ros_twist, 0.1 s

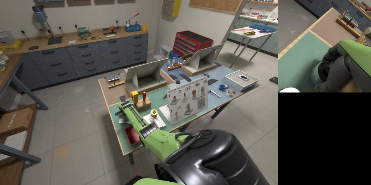R 630 -210 23, 0 -1 -100, 99 -12 1, 49, tips 15 14 125, 24 77 125, 6 79 125, -10 43 56. Base. Head -33 46. Camera 117 -44 804, 58 -38 -72, -55 -84 0

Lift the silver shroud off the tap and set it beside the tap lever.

twist: {linear: {x: 0.000, y: 0.000, z: 0.000}, angular: {x: 0.00, y: 0.00, z: 0.00}}
gripper: {position: 0.053}
thumb: {thumb_x: -0.001, thumb_y: -0.017, thumb_z: 0.001}
index: {index_x: 0.000, index_y: 0.014, index_z: 0.000}
middle: {middle_x: -0.003, middle_y: 0.014, middle_z: 0.001}
ring: {ring_x: 0.000, ring_y: 0.000, ring_z: 0.000}
cmd_vel: {linear: {x: 0.000, y: 0.000}, angular: {z: 0.00}}
head: {pan: 0.00, tilt: 0.00}
